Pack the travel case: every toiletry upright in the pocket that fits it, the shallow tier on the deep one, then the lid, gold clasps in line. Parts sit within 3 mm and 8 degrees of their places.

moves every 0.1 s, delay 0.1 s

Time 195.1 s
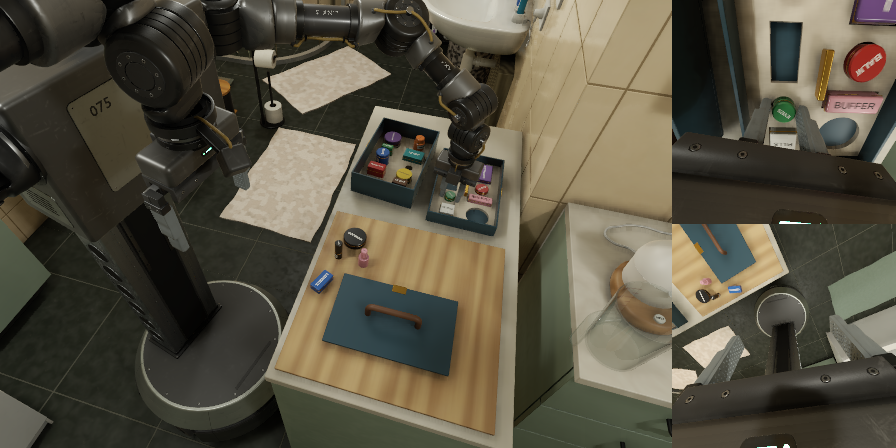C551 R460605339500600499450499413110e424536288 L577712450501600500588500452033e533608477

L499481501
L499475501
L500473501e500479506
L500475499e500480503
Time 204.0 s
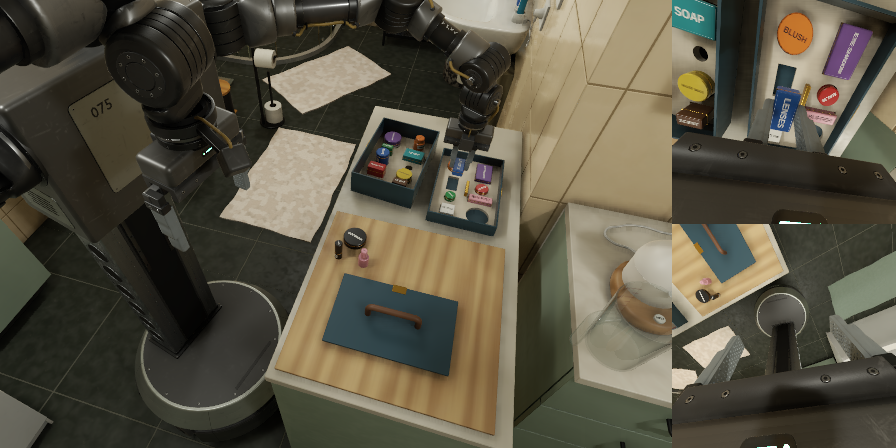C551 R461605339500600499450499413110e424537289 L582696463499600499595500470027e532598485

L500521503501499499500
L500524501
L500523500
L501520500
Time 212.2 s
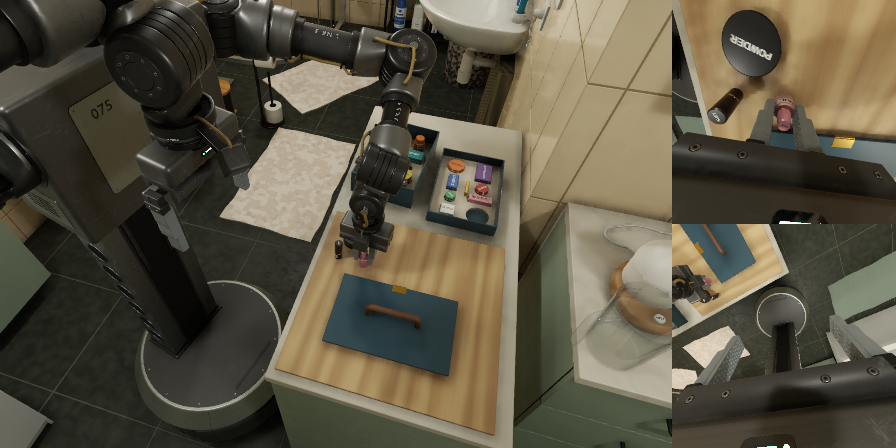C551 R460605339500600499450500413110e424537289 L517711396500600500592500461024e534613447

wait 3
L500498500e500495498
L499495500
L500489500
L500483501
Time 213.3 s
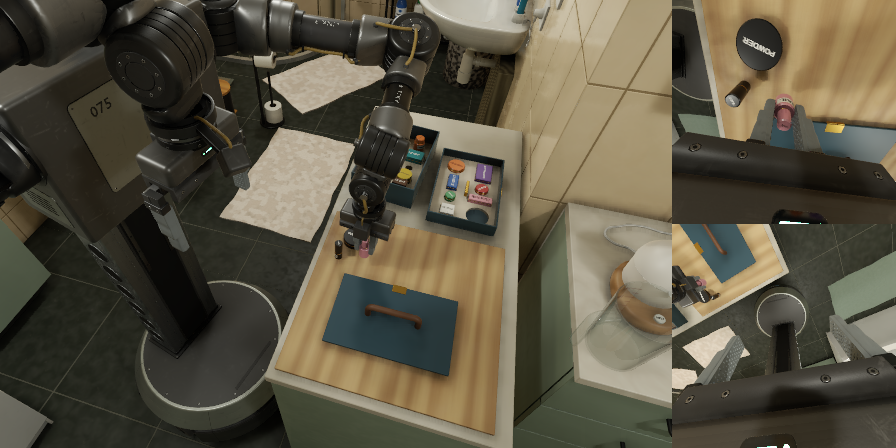C551 R460605339500600499450499413110e424537288 L517700397500600500592500461023e535606448

Re500501500 L500476501e501475500
L500481504e500472500
L502487511
L504493519
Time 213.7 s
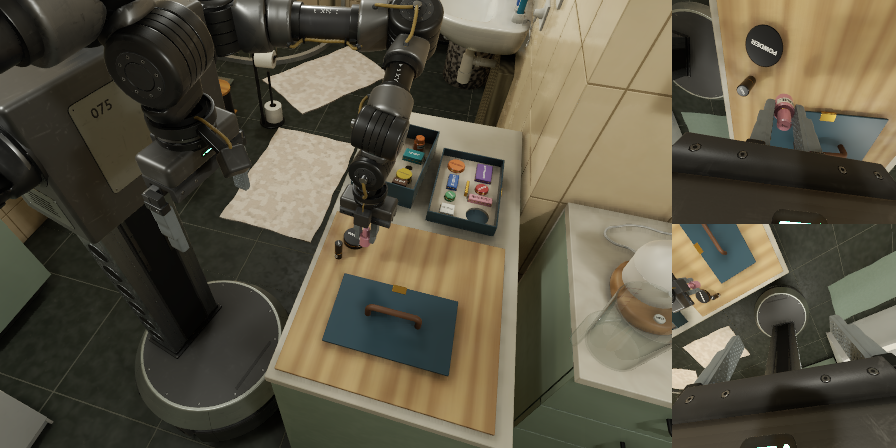C551 R460605339500600500450500413110e424537289 L517691398500600500592500461023e536596448

L506498528500500500500
L508500535
L508500542
L508500546
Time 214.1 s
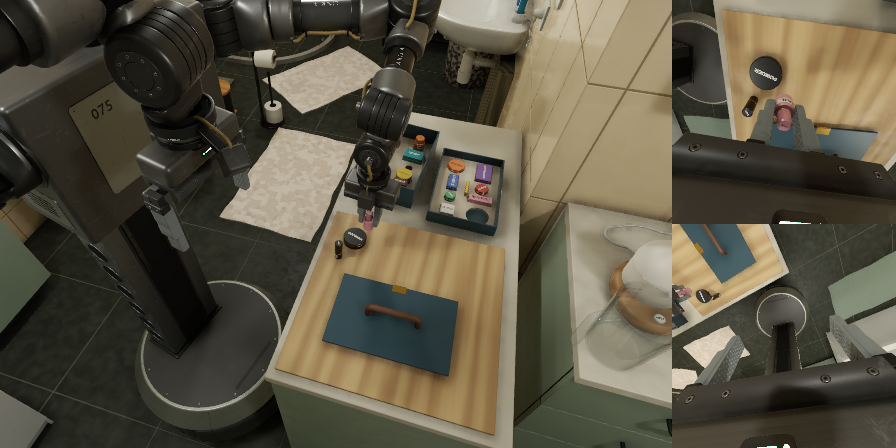C551 R461605339500600500450500413110e424537289 L520690410500600500592500461023e536594460

L508500547e493498551
L507501547e490497549
L505502545
L502502544
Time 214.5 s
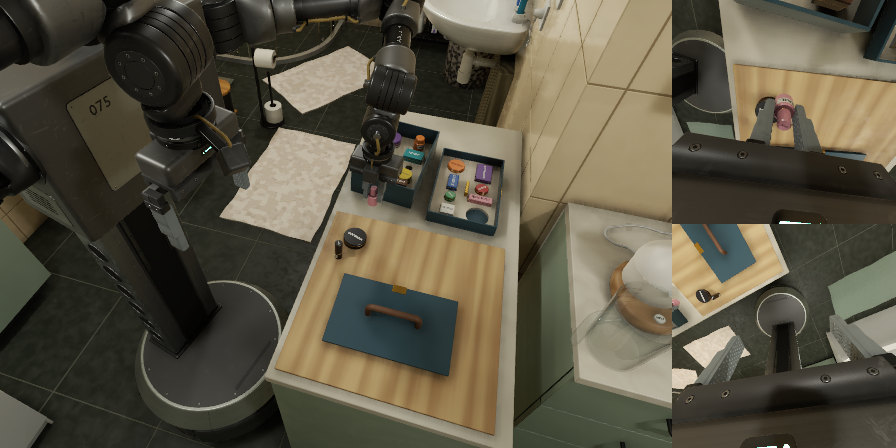C551 R460605339500600500450500413110e425536288 L523690429500600500592500461023e533593480

L502500545
L503500547
L502500545
L501500541
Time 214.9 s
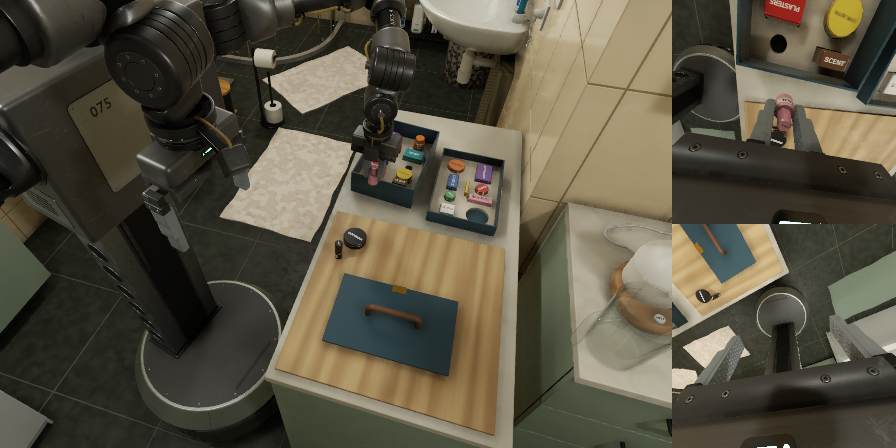C551 R460605339500600500450500413110e424537288 L524690448500600500592500461023e525595501

L500501533
L500501526
L500502516
L501504508
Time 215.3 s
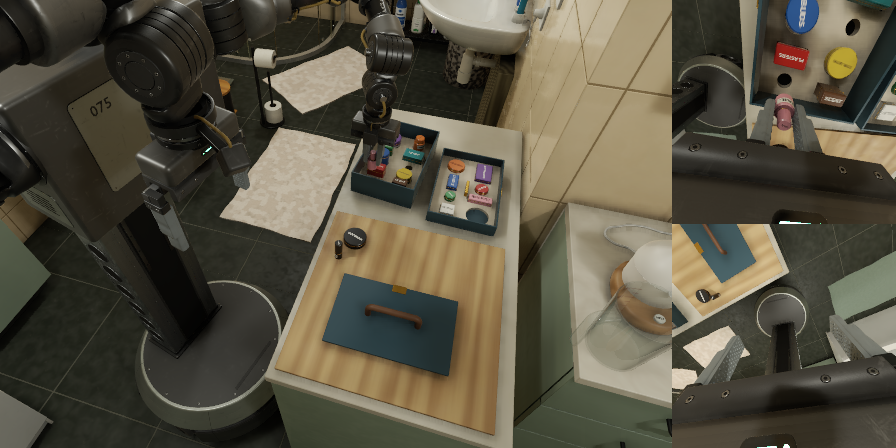C551 R460605339500600500450500413110e425537288 L524690460500600500592500461023e516596515

L500510503
L500516501
L500521500
L500523500
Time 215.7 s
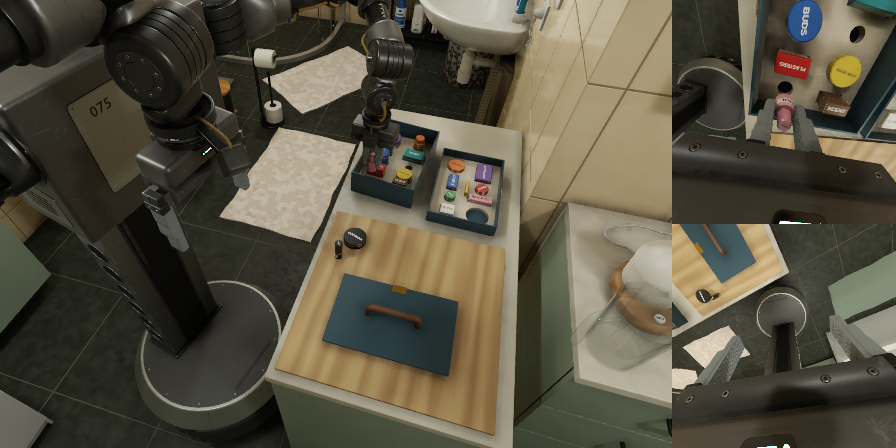C551 R460605339500600500450500413110e425537288 L524696463500600500592500461023e515598516

L500522500
L500519499
L501513499
L501506499
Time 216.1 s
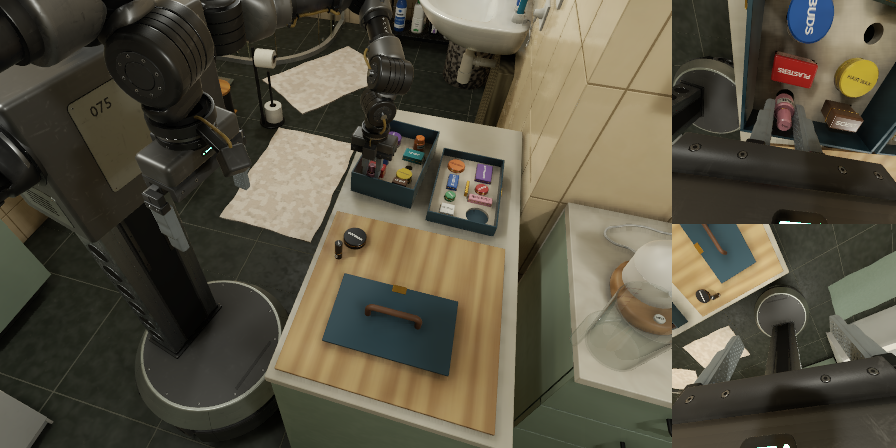C551 R460605339500600499450499413110e425537288 L524704463500600500592500461023e517602514

L500502499
hold
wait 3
L500500501
hold
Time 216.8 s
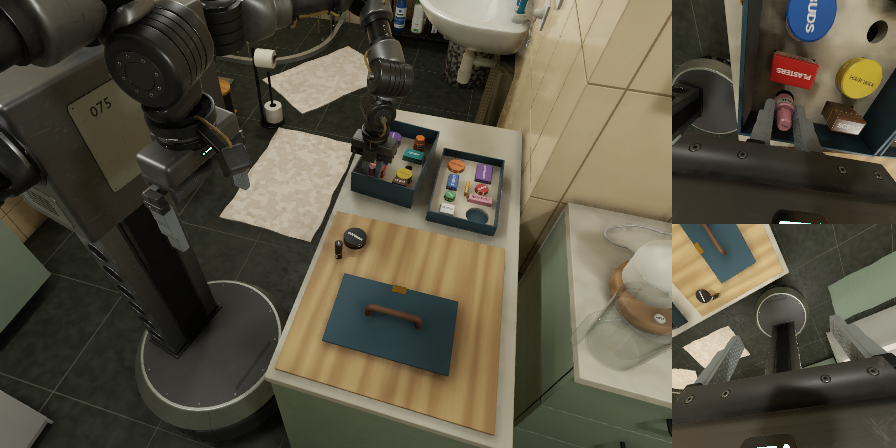C551 R460605339500600499450499413110e425537288 L524706462500600500592500461023e517603513

L499501501
hold
L500502500
L501504500
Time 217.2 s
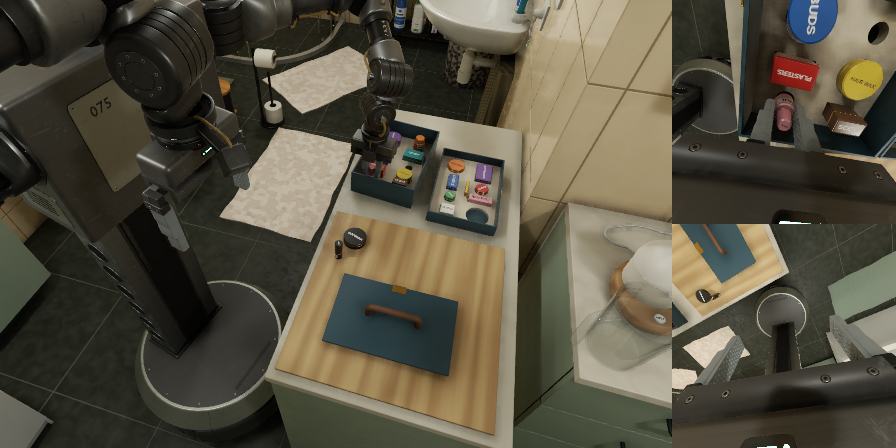C551 R460605339500600499450499413110e425537288 L524706463500600500592500461023e517603513

L501507500
L500509500
L500509500
L500507500
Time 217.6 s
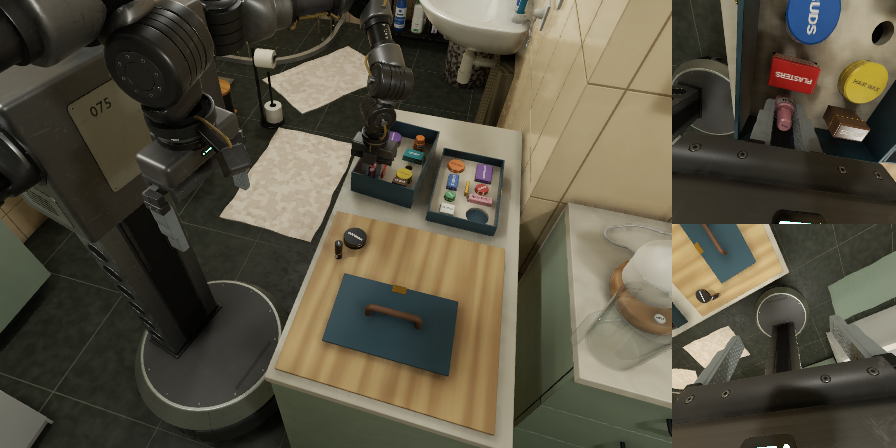C551 R460605339500600499450500413110e425537288 L524709463500600500592500461023e517604513

L499504500
hold
hold
hold
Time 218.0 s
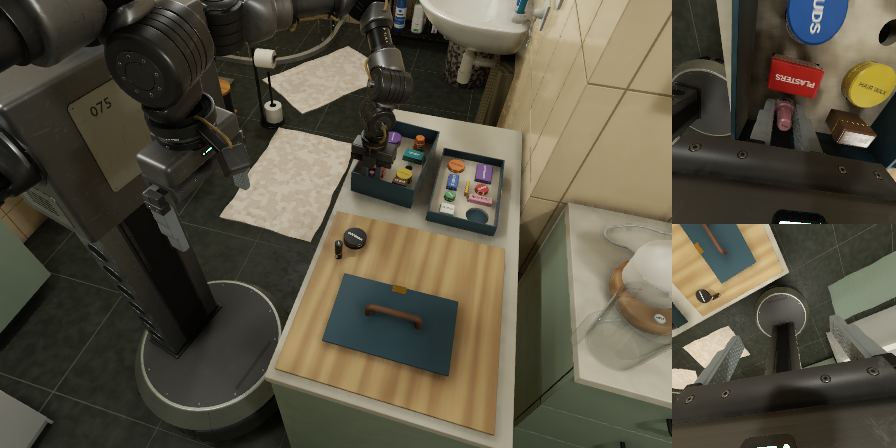C551 R460605339500600499450500413110e425537288 L524711463500600500592500461023e518605512

L500500500500500500515
L500500500500500500506
hold
hold
hold
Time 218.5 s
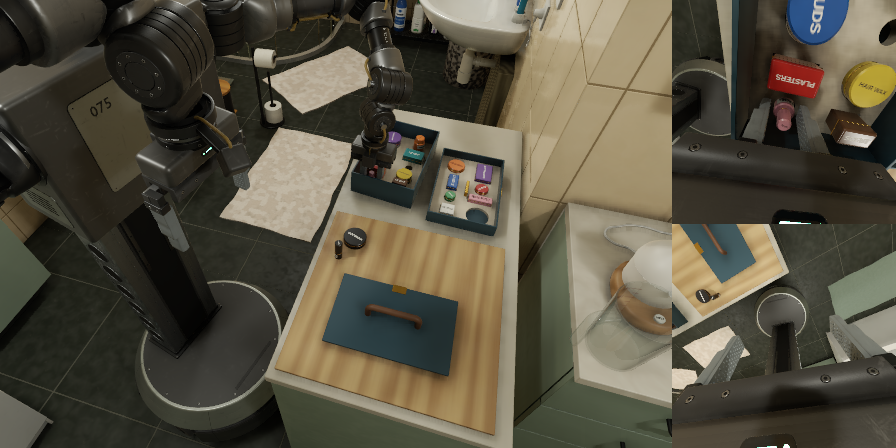C551 R460605339500600499450499413110e425537288 L524711463500600500592500461034e518605512

hold
L500497499
L499494499
L499487499
L500481499
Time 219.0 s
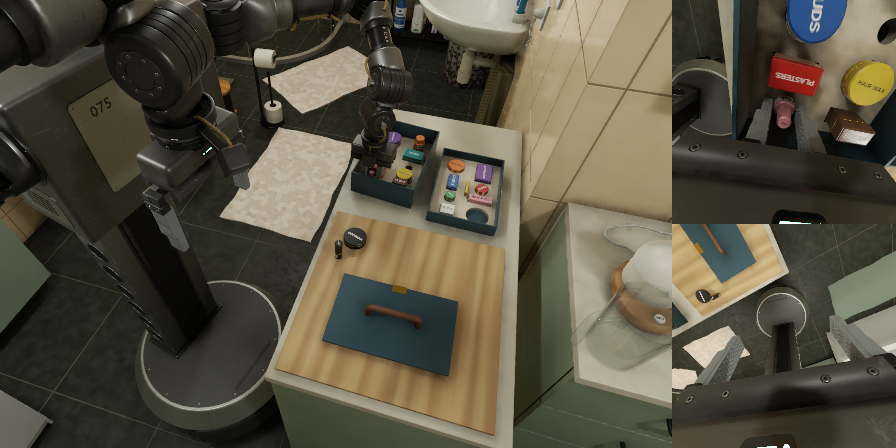C551 R460605339500600499450499413110e425537288 L524710462500600500592500461029e517605512

L500475500
L501472500
L501474500
L501478500
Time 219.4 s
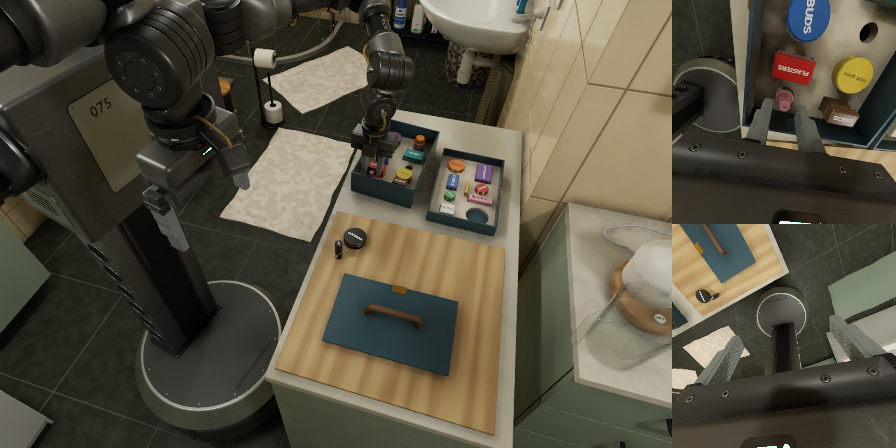C551 R460605339500600499450499413110e425537288 L524701462500600500592500461029e516601515

L500486499
L499493495
L496497486e511496487
L493499477500500500504e516495478
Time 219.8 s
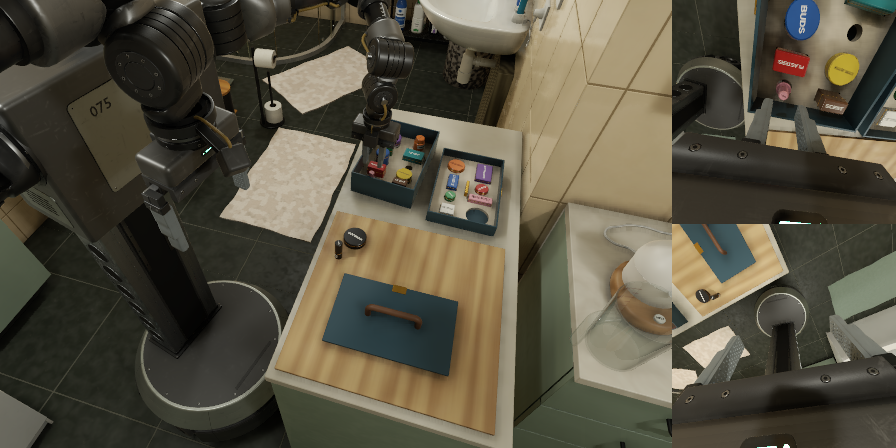C551 R460605339500600499450499413110e425537288 L524693462500600500592500461029e515599516

L489500467
L486500458
L484501453
L484500452e526499444
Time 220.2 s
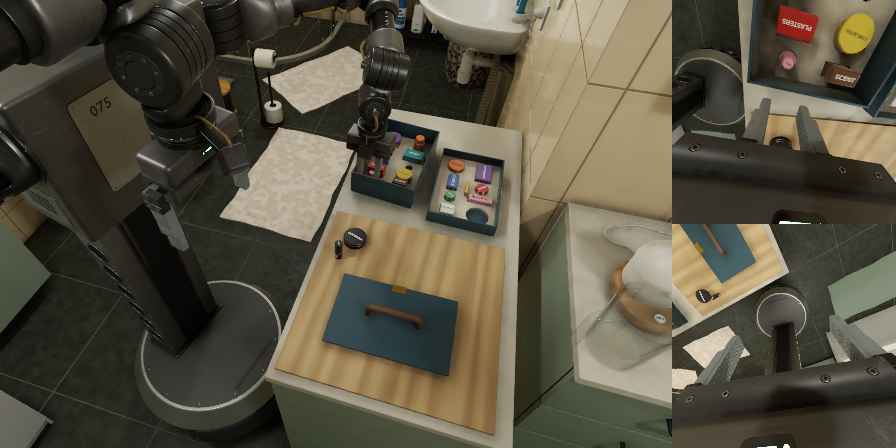C551 R460605339500600499450499413110e425537288 L521693451500600500592500461034e524598503

L484499452
L484498452
L483499452
L483501453500500500503
